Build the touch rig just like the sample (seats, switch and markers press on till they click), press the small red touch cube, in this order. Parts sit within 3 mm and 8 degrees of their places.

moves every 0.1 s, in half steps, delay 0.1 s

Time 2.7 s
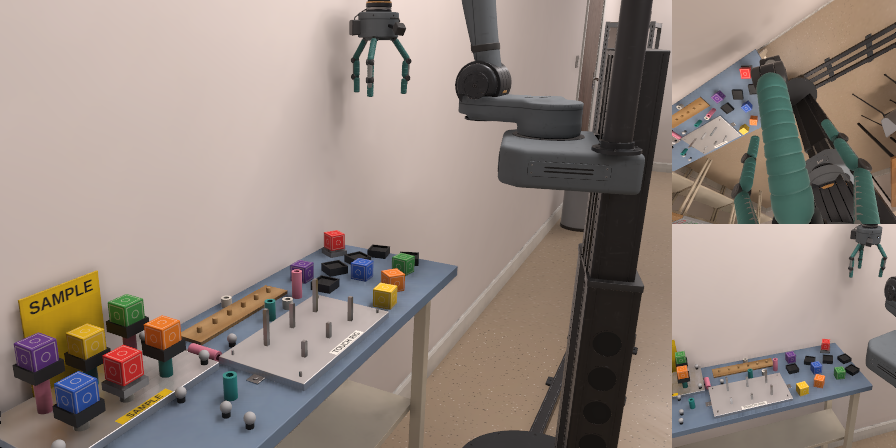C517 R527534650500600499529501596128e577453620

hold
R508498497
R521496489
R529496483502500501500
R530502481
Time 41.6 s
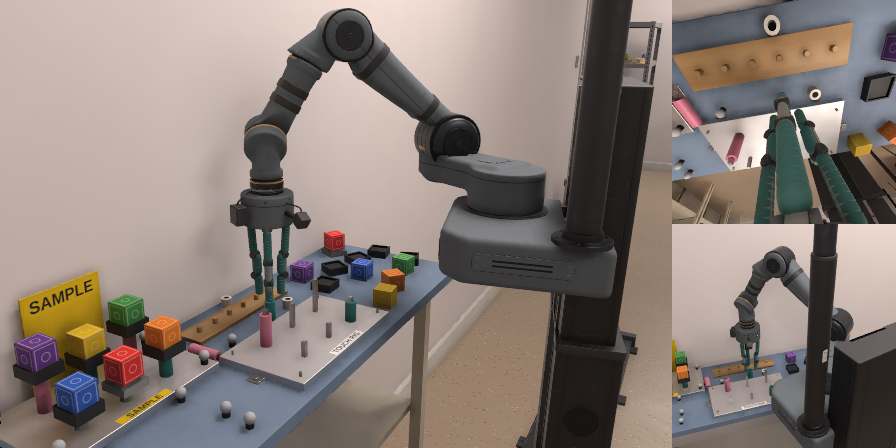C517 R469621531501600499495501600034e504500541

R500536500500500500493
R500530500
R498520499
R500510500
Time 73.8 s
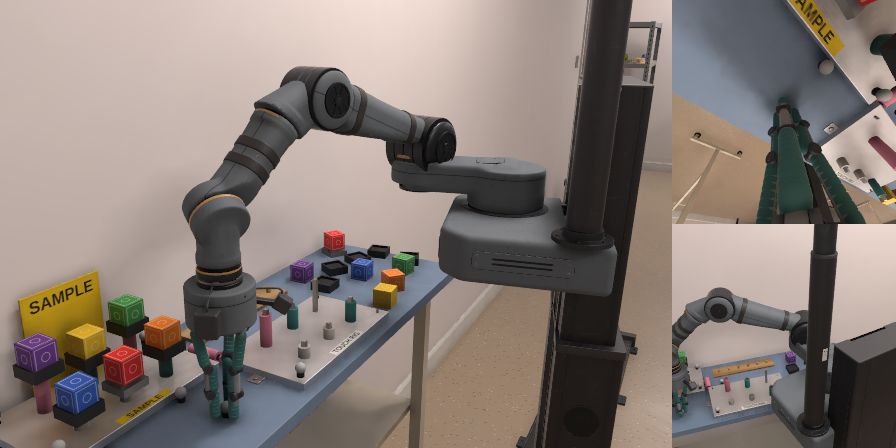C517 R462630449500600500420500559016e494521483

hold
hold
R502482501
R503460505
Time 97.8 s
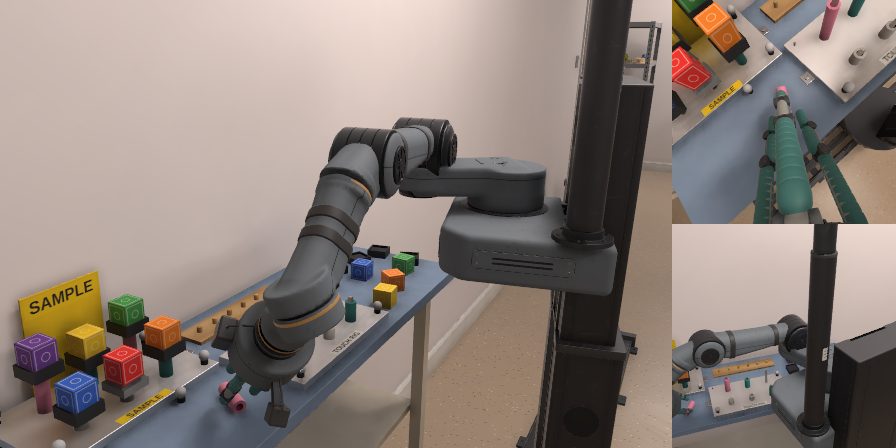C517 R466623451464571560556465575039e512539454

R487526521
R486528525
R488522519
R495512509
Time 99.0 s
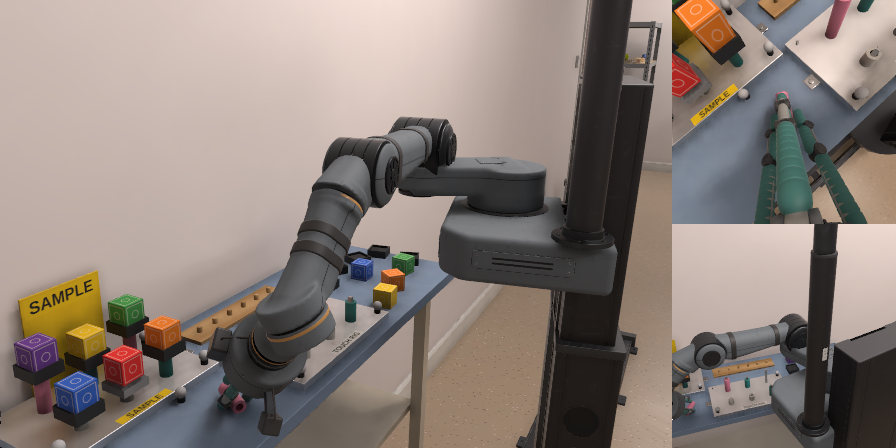C517 R464629456464571560556465575026e510543456

hold
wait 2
R500488500493502496500
R501478498482504490500
R500476500468508482500
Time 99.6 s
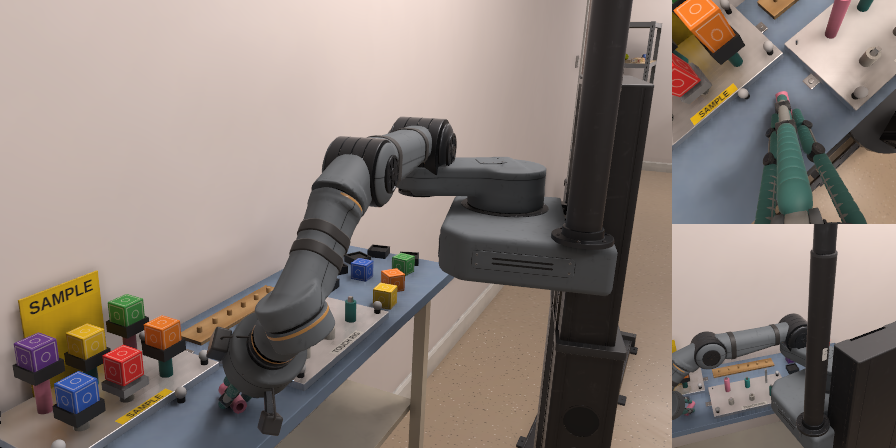C517 R464627455467576556556468576025e509539459

R500480503454510473500
R500484506446512471500
R499486507443512471500
R499488507442512473500
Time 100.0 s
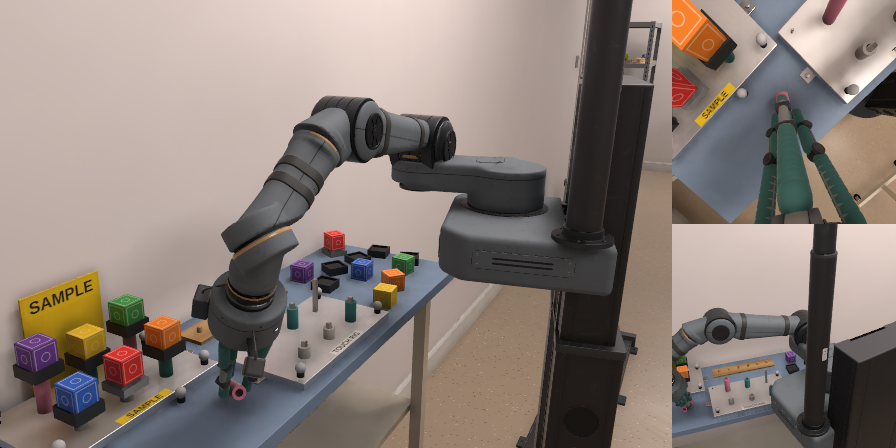C517 R464623456485594531557483580025e503527481

R499490507439512473500
R498492506437512474500e482496623
R495492509439512476500
R496492510438512477500
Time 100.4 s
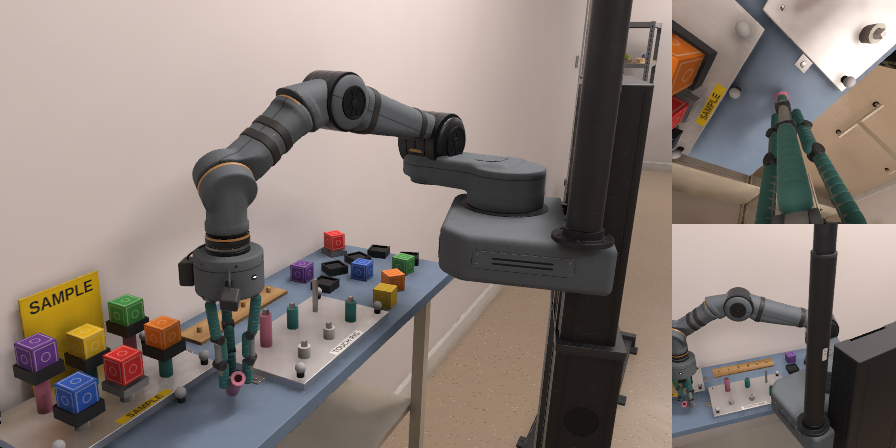C517 R463621457507598482564509576025e499524506

R495494512436512479500
R495498514438512480500
R492498515442512484500
R491504511455510490500
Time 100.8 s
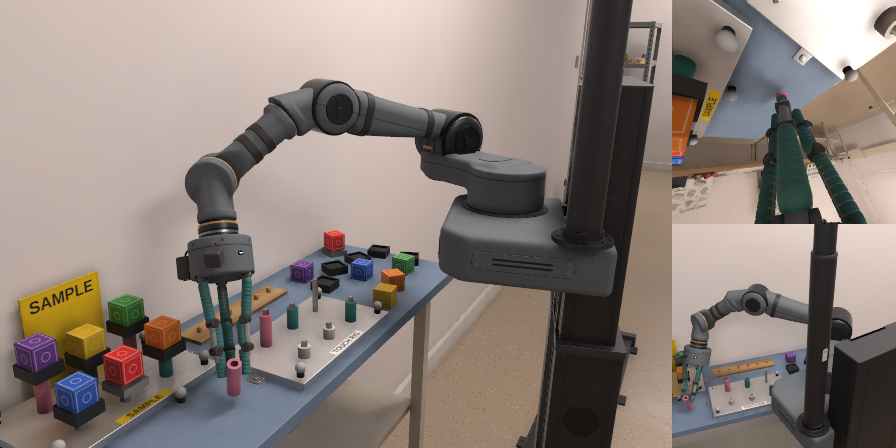C517 R462620460516582446572528563025e496532526

R495512506471506493500
R500512500486502495500
R500508500
R501502498
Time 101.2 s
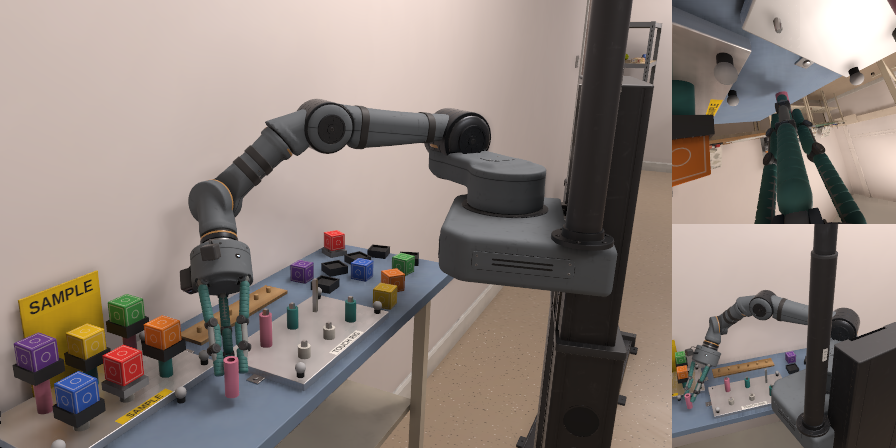C517 R461621461517570431576535555025e495538531

R501500498
hold
hold
R500508500
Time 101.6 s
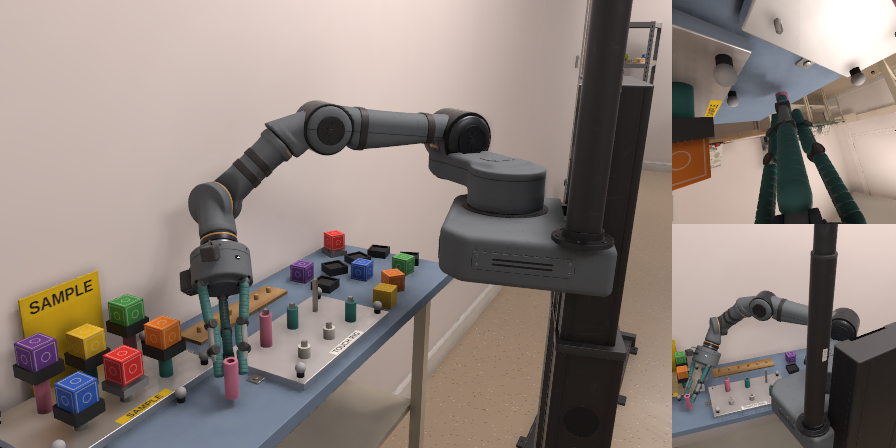C517 R461622461517570431576535555025e495539531

R501514498500500497500e499516502
R501514498
R500512500
R499510502
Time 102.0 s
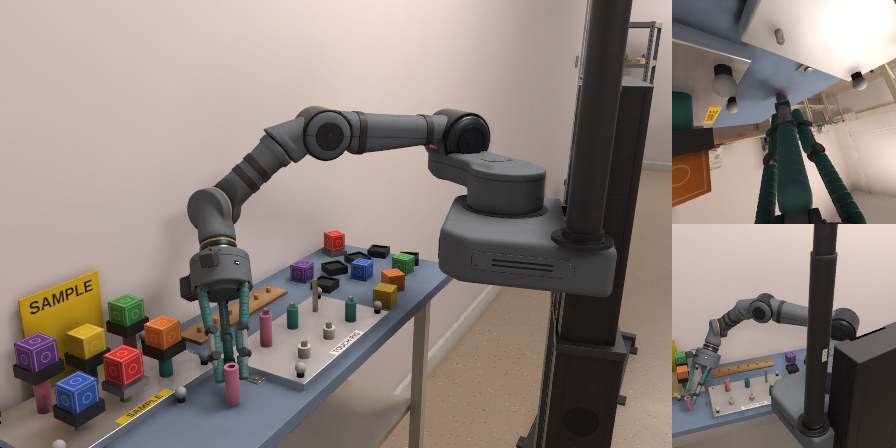C517 R461625460518570431576534555025e494541530

R499506502
R500504500
hold
hold
R500504500501500498506
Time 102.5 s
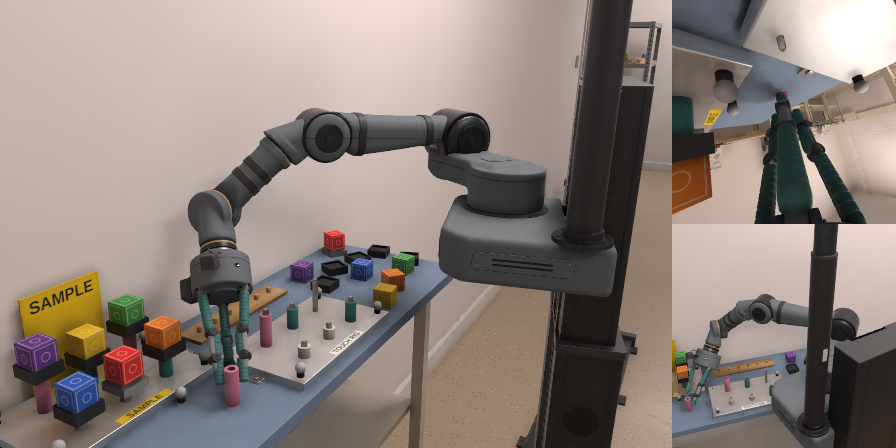C517 R461625460518570431576535555025e494542530

hold
hold
hold
R500498500502500501508
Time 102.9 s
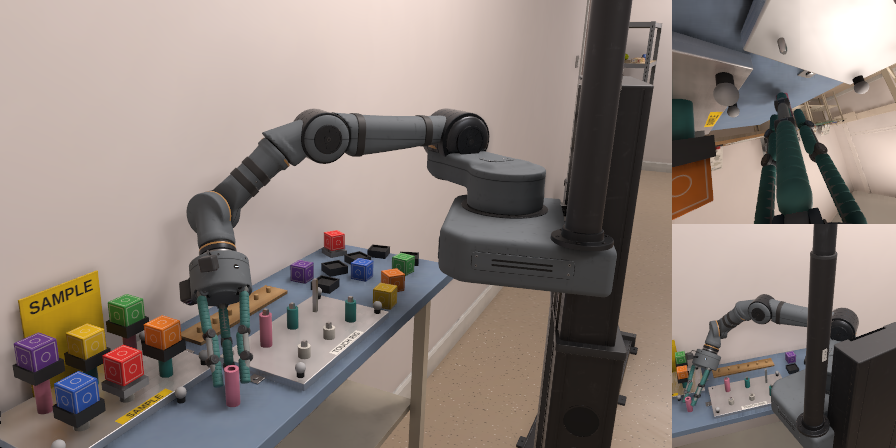C517 R461625460519570431577534555032e494542530

hold
hold
hold
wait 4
R497488513
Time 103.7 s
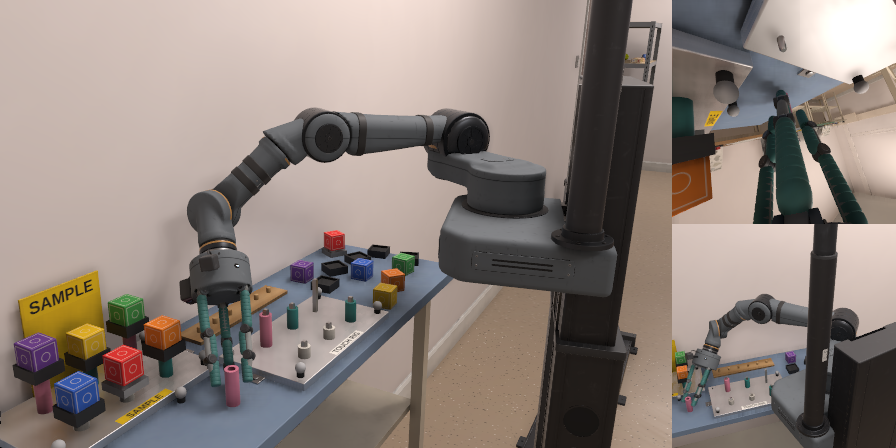C517 R461625460518570431576534555039e494542530

R494474524502500501500
R493460529513494503500
R499454523527486508495
R500458506540480512500
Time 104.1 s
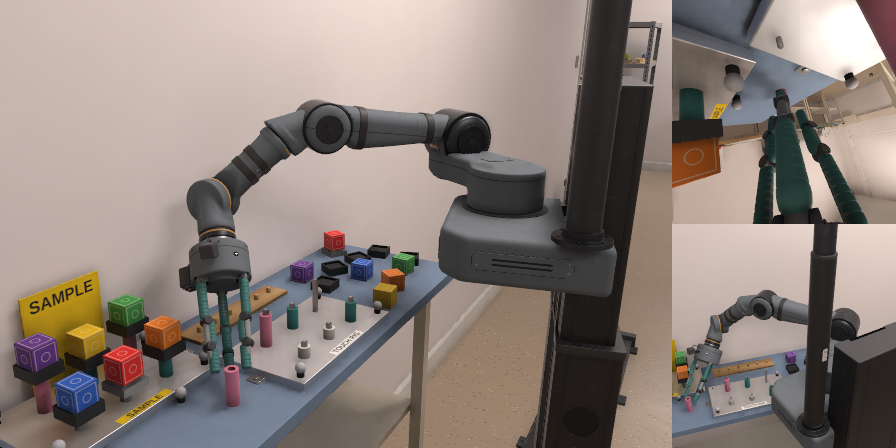C517 R460619465518575436574532559039e495533530

R505468491549478517500
R504476480552476519500
R506482476552474522500
R505488470550476525500
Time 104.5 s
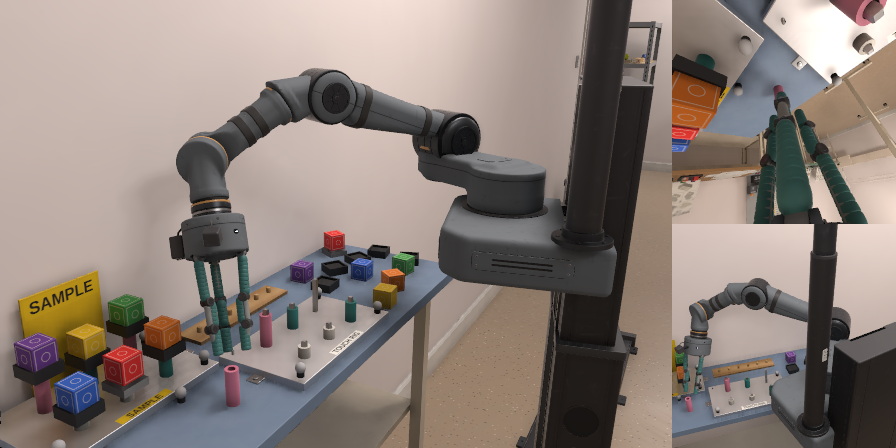C517 R461612463514595474557514581035e497520514

R505494467544478526500e524492409
R505502473532484521500e521506431
R505510483521490513500e513508452
R502512491
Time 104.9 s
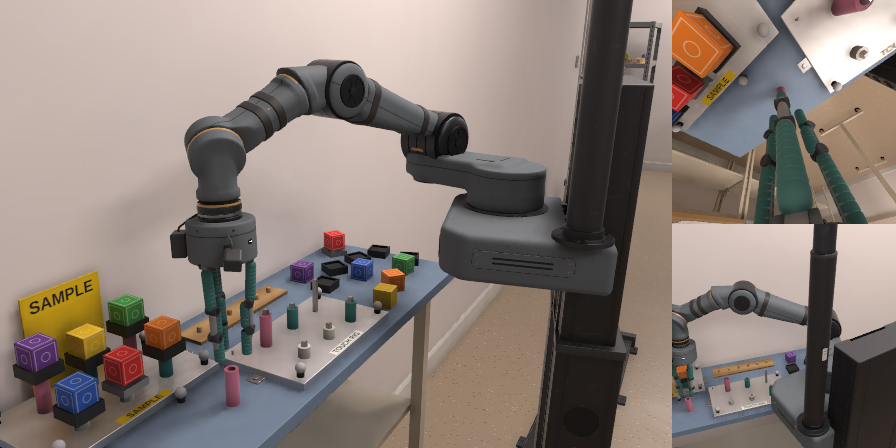C517 R463612458501600499545501589034e501520499

R500508497
hold
hold
R501512498
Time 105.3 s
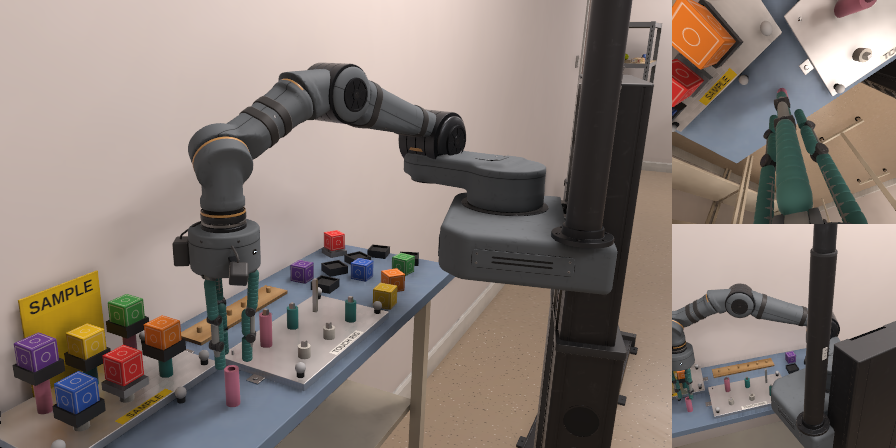C517 R463613457501600500545500589034e501520498

R501526498
R500536500
R500540500500500500493
R500532500
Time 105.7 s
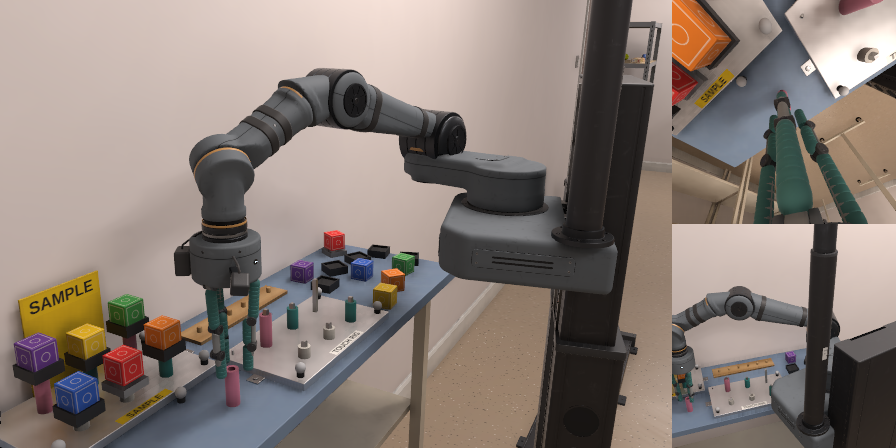C517 R463619457501600500545500589034e500524497

R500522500
hold
hold
R500500500
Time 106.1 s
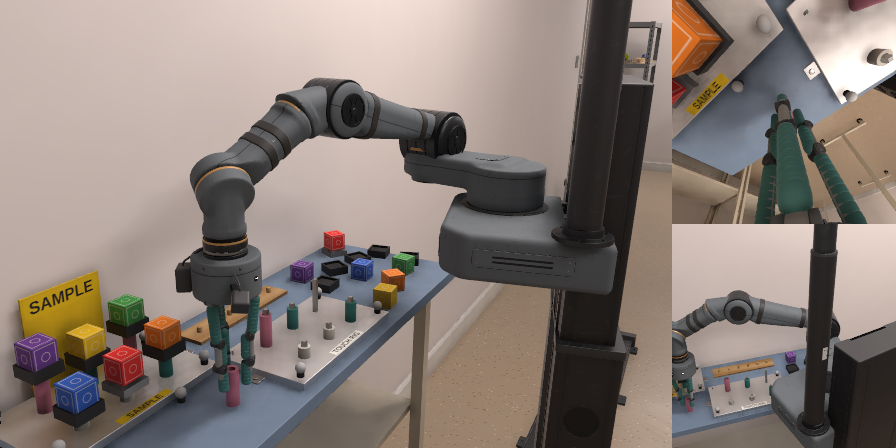C517 R463623457501600500545500589028e500526497

R500502500500500500473
hold
hold
hold
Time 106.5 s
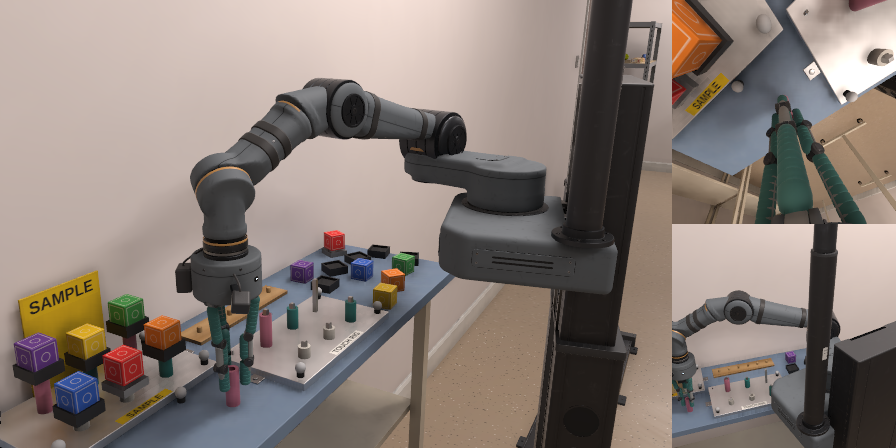C517 R463623457501600500545500589021e500526497

hold
hold
hold
hold
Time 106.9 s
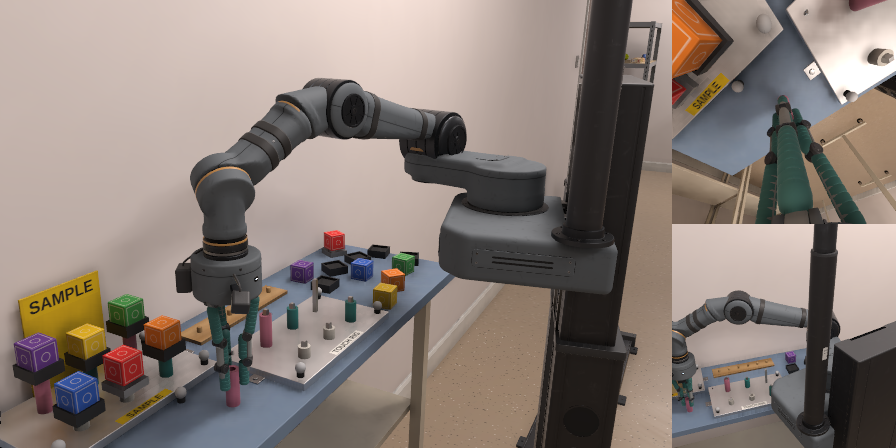C517 R463623457501600500545500589020e500526497

R502480501
R502458504
R507436519500498500500
R514424536
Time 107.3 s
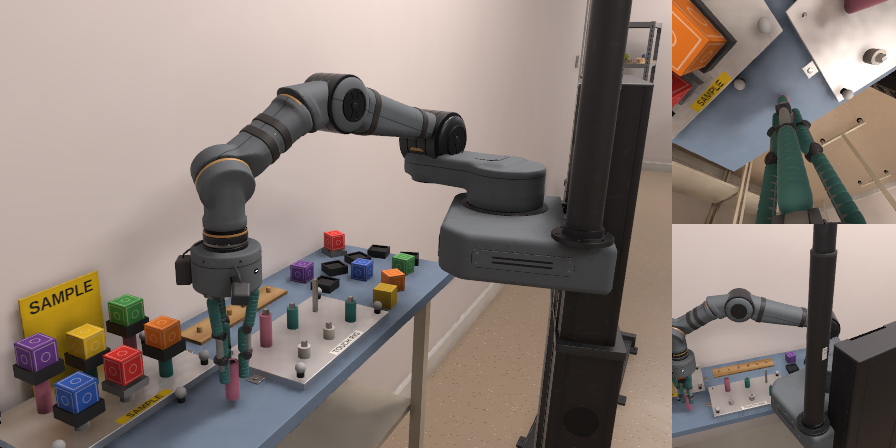C517 R463615459500600499544501590020e502520499

R523426555501498498500
R530438572501496498500
R534454583501496498500
R535466590501496498500
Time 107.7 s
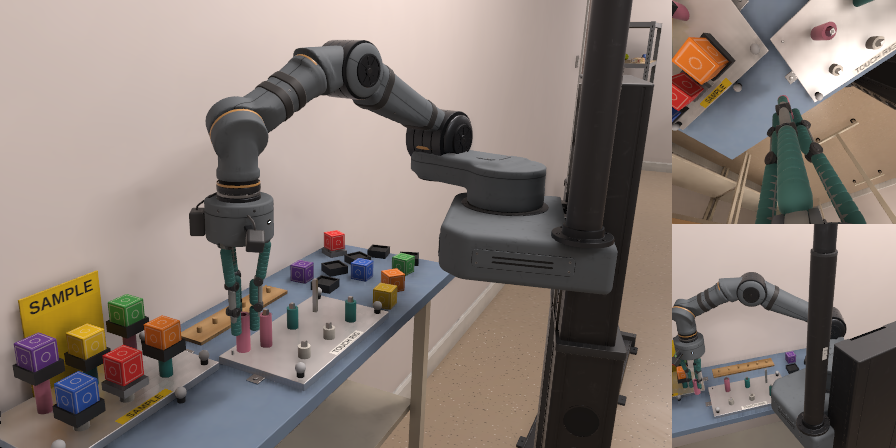C517 R469601473499600499542501591020e510507512

R538476593501496498500
R538482593501496496500e542468564
R537488594503496497500
R539492595501496498500
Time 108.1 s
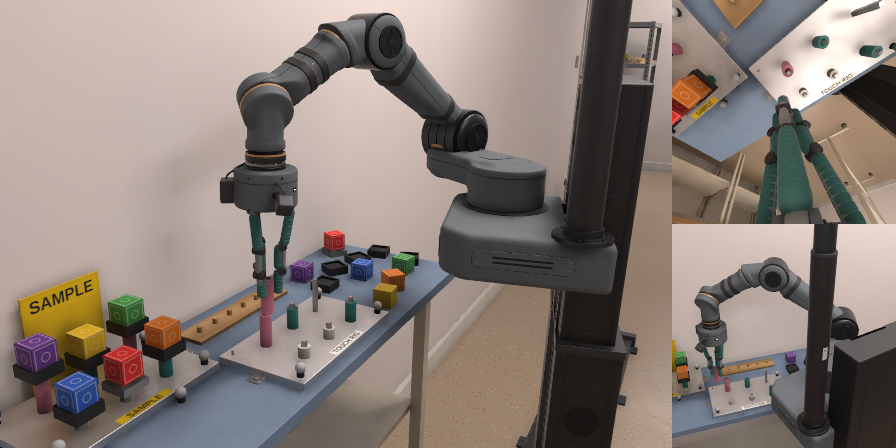C517 R476597491500600499540501592020e520499526

R539496595501496498500
R539498595501496498500
R537500594501496498500
R537500594
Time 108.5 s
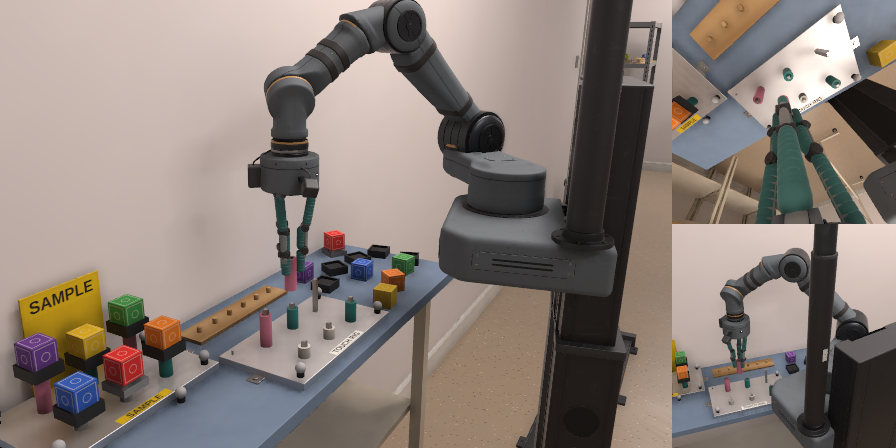C517 R484596512499600499537501593020e530492539

R538500593501498498500
R534502586501498498500
R524512558
R512520529
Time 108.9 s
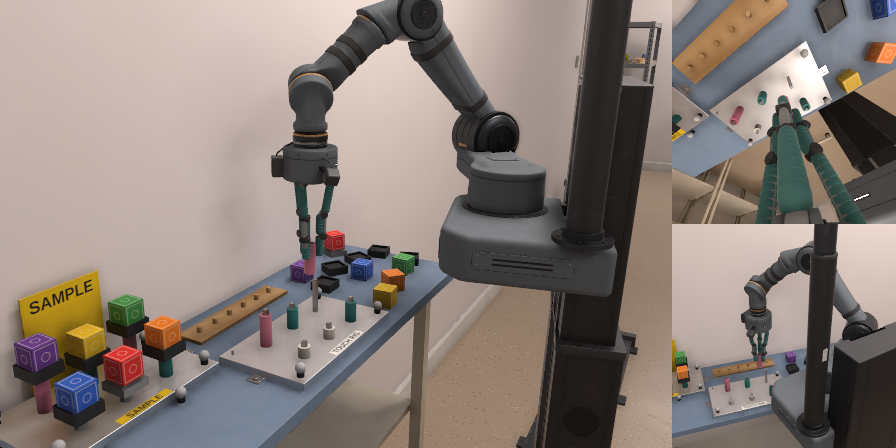C517 R491597531499600499535501594020e537489548

R502518510
hold
R500502500
hold
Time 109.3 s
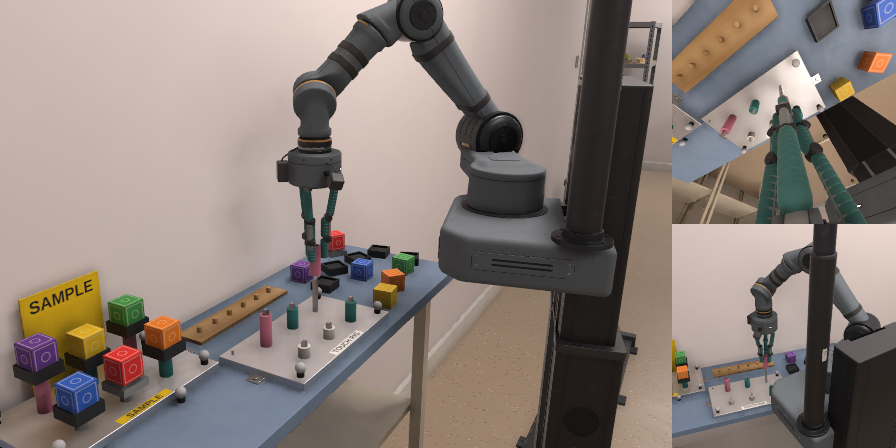C517 R492600533500600499535500594020e536490548

hold
hold
R500506500
R500512500e500512497
R500514500
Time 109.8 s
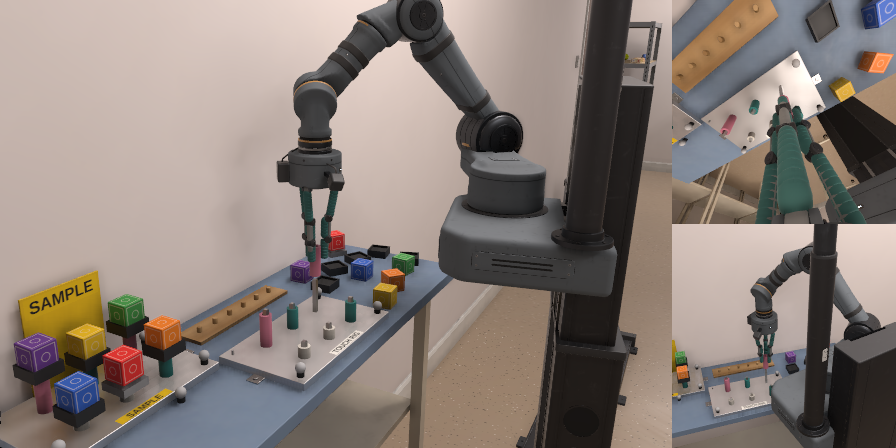C517 R492601533500600500535500594020e536491547

R500514500
R500522500
R500530500
R500542500
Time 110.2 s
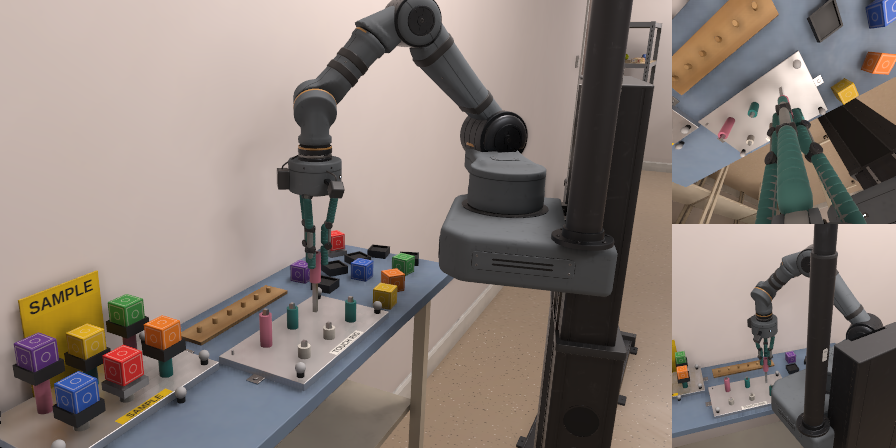C517 R492606533500600500535500594020e534493547

R500552500
R500552500
R500546500
R501534498
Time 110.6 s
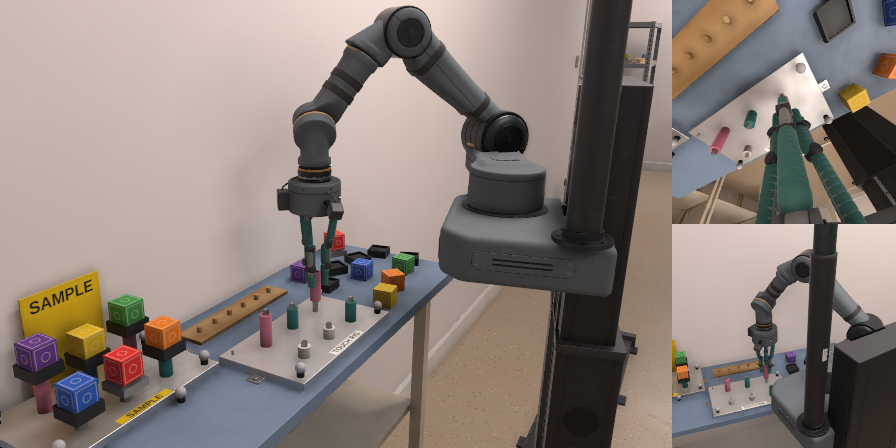C517 R492616533500600500535500594020e529499545

R501522498500498500500
R500510500
hold
hold
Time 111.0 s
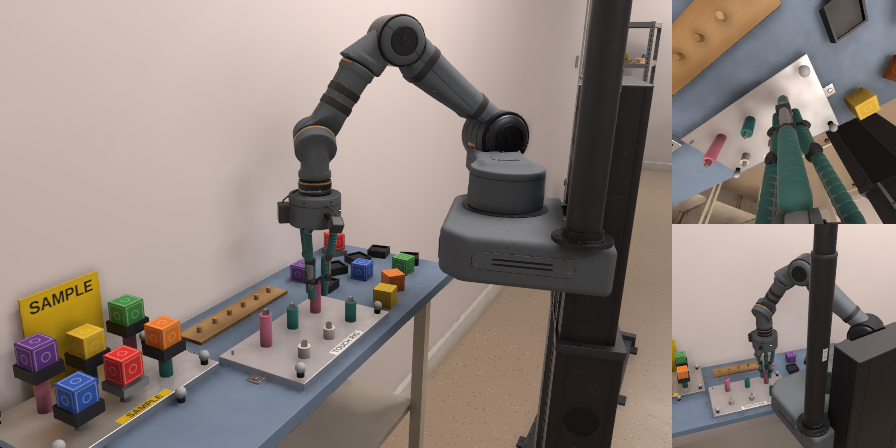C517 R492619533500600500535500594020e528501545

R500502500500500500511
hold
hold
hold
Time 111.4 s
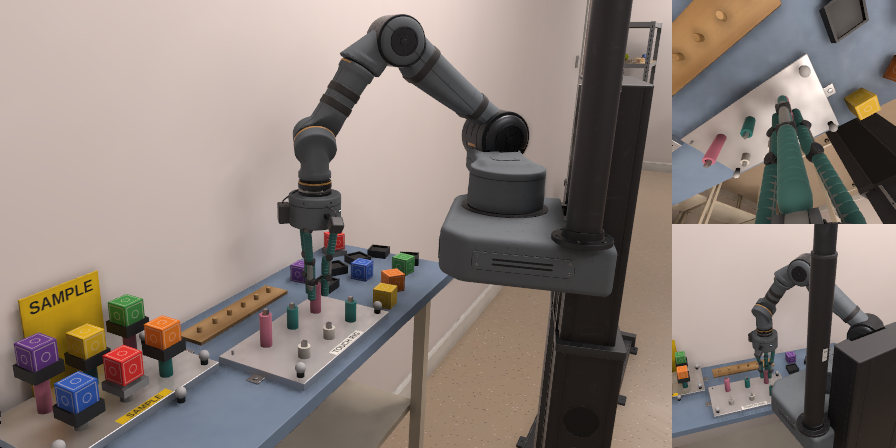C517 R492620533500600500535500594031e528501545

hold
hold
R500500500
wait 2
R500480500
R498456499500500500503
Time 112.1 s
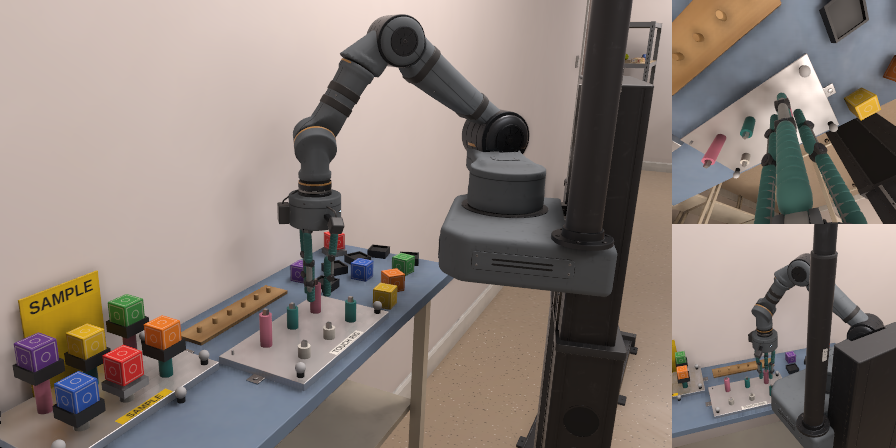C517 R492618533500600500535500594031e529500545

R495432493500502500500
R490420481501506498500
R470440452501512498500
R450470427500516497500
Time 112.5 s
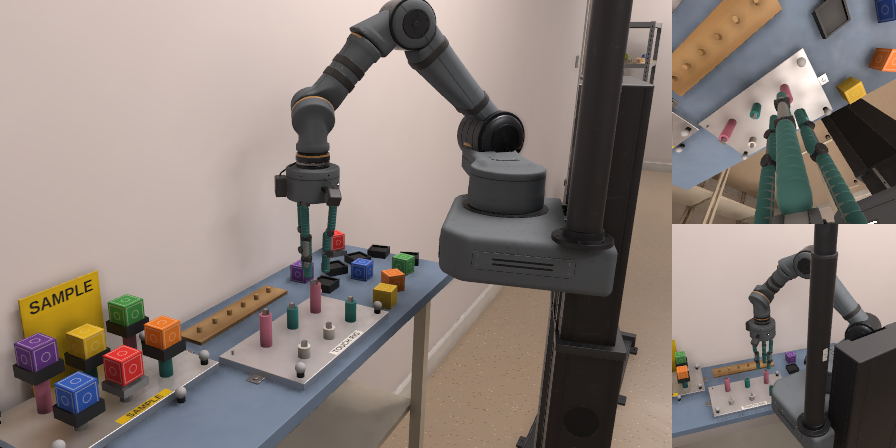C517 R489603528500600499539500592034e532493544

R441490413501518496500e447530454
R439498409501520496500
R443500410500522497500
R443500410498524499500
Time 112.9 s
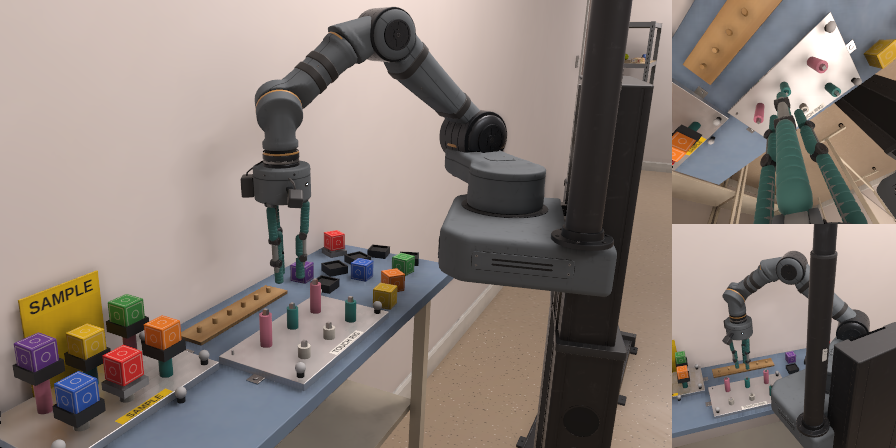C517 R476602509504600500552498585034e519500534

R442502412498524499500
R442502412498524499500
R442502412500524500500
R443502410498526499500
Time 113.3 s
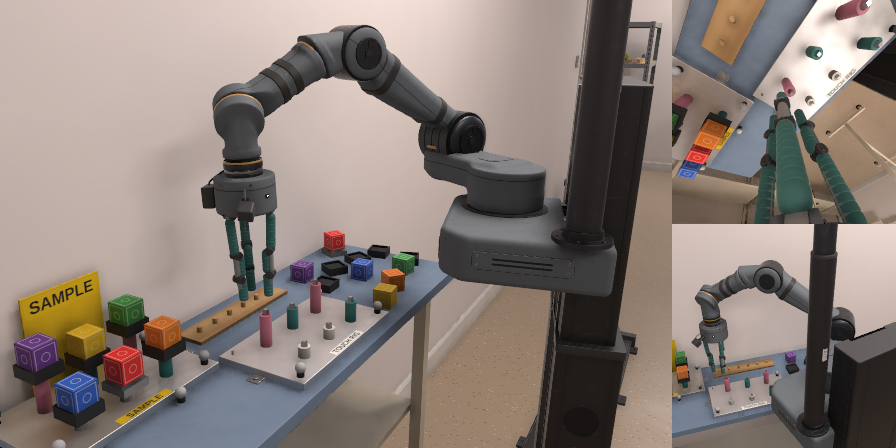C517 R463602487506600499569496572034e506508521

R443506410498524499500
R442512412497522500500
R443522413497522500500e449554437
R447534418499522502500e450560432
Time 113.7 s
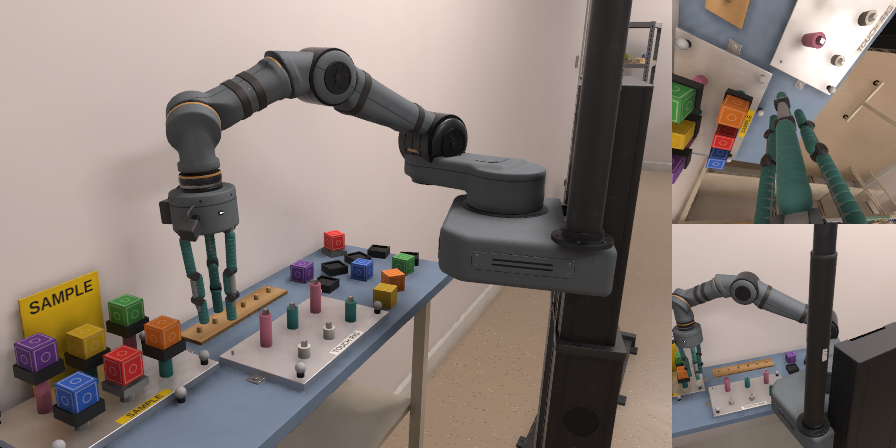C517 R452605469508600497579495561034e493518506

R455554431499518502500e455566439
R463566446497516500500
R477562469499512502500
R491550489
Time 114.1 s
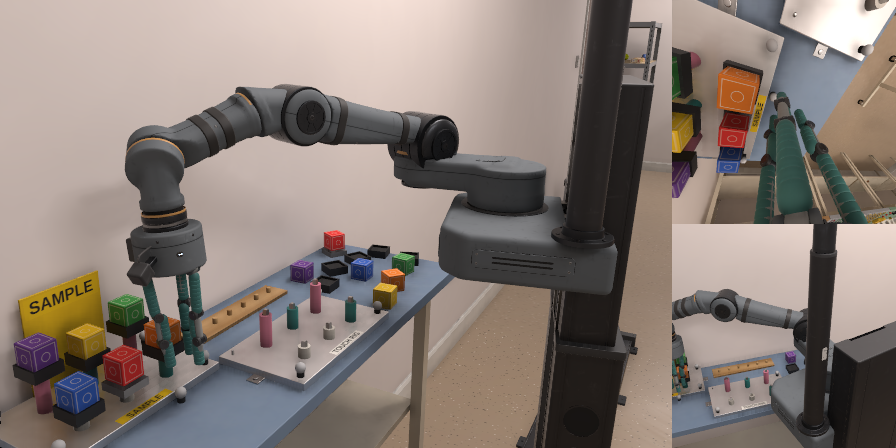C517 R445617457509599496586494550034e484531494

R497528500497502503500
R499510502
hold
hold
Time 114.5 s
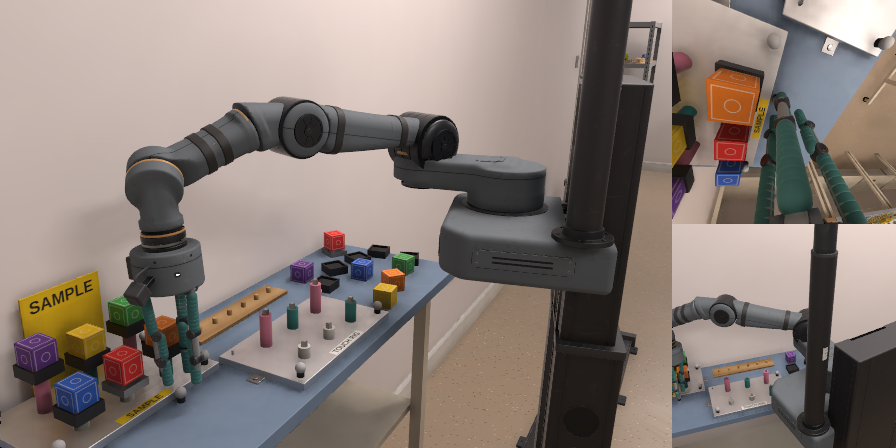C517 R444621457508600495587495549034e484533495

R501518498
R503536500
R503540500
R501532498
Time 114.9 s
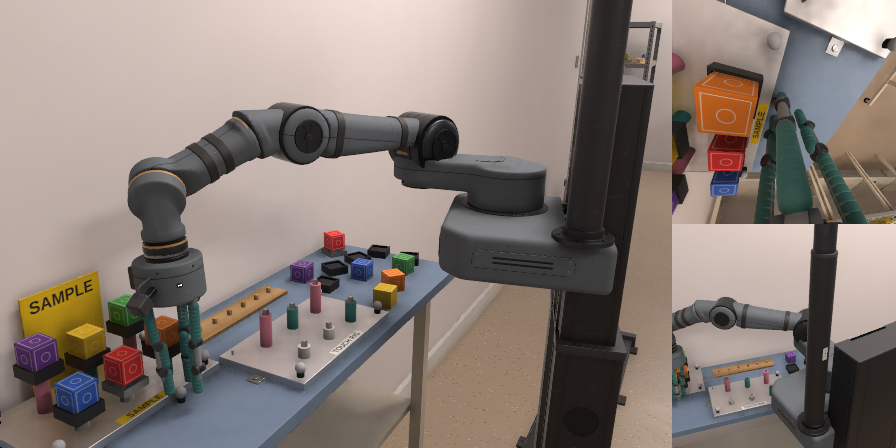C517 R445628457508600495587495550034e484537494

R501516498
R500504500500500500492
R499500502
R497502503
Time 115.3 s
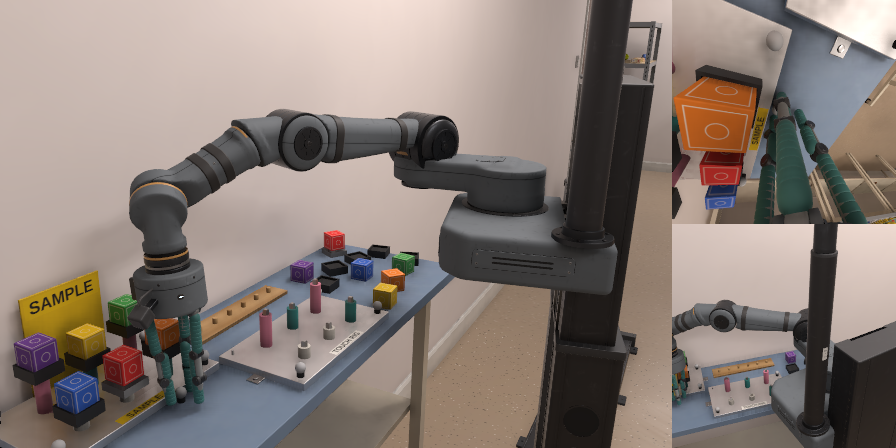C517 R445629457508600495587495550026e484538494

R497502503
hold
hold
R500500500500500500493
hold
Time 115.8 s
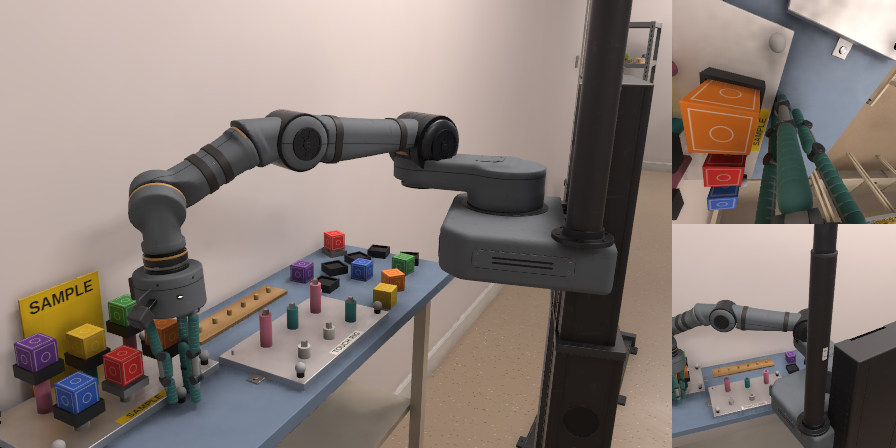C517 R444629457508600495587495550025e484538494

hold
hold
hold
R500500500500500500496
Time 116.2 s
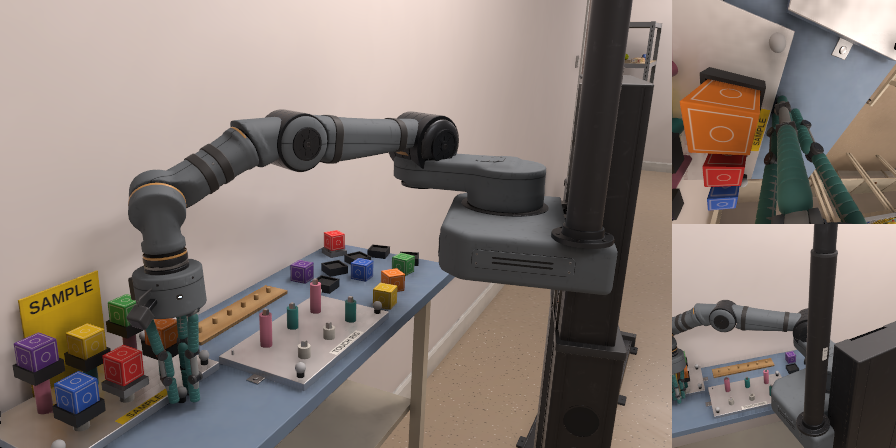C517 R444629457508600495587495550021e484539494

hold
hold
R502478501
R505456507
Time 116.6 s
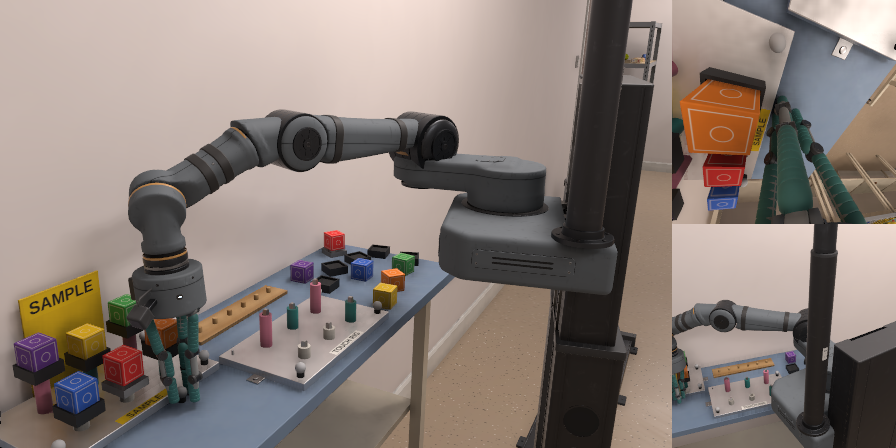C517 R444628457508600495587495550021e484537495

R518444534
R531444562
R541456584
R548474593e546460578
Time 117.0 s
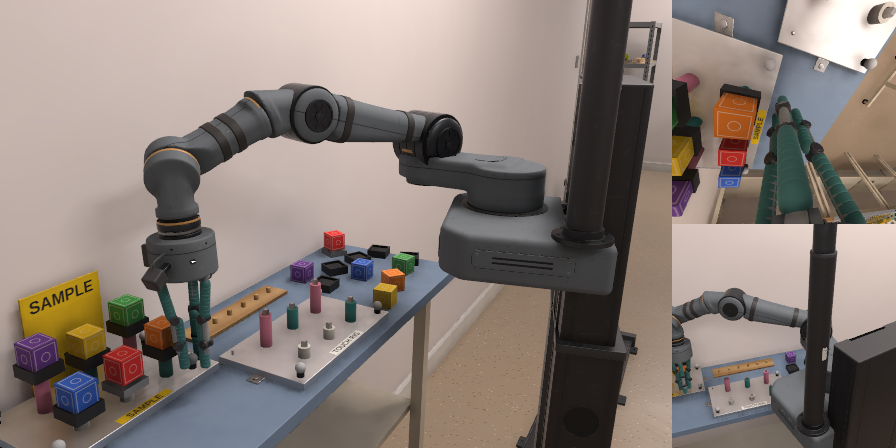C517 R450616469507600495587496549021e491525506

R550494595
R548506588
R531522559
R513534528
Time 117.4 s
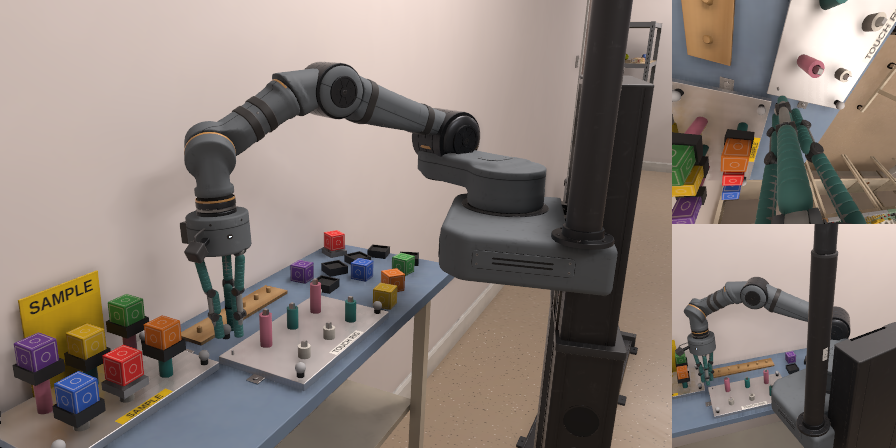C517 R459618487508600495587496549021e499521519

R503530505
R500514500
hold
hold
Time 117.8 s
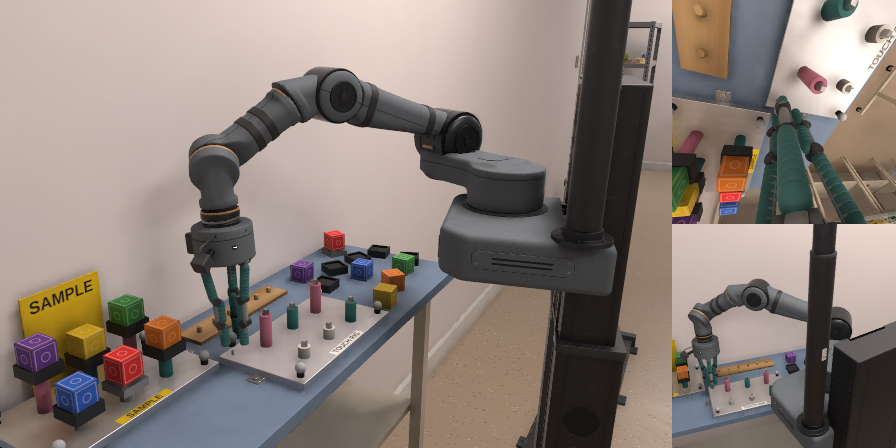C517 R459621488508600495587495550021e499523519

hold
hold
R500508500
R500514500
